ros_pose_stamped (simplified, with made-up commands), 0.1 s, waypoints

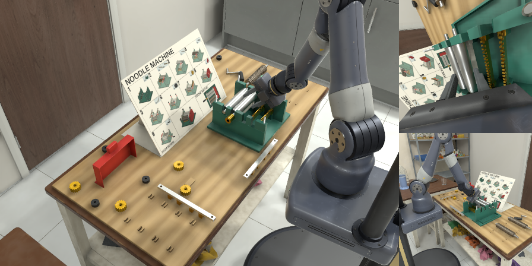R 440 -206 882, 66 -6 -74, -74 7 -67, 39. Base. Camera 46 876 1791, 35 -63 -69, -87 -50 1
pose: {position: {x: 0.4401, y: -0.2057, z: 0.8819}, orientation: {x: -0.629, y: 0.691, z: -0.263, w: 0.242}}
gripper: {position: 0.0394}
base: {forward: 0.0000, left: 0.0000, turn_left: 0.000}

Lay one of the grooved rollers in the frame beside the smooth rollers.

pose: {position: {x: 0.4356, y: -0.2062, z: 0.9082}, orientation: {x: -0.627, y: 0.692, z: -0.265, w: 0.240}}
base: {forward: 0.0003, left: -0.0007, turn_left: 0.000}
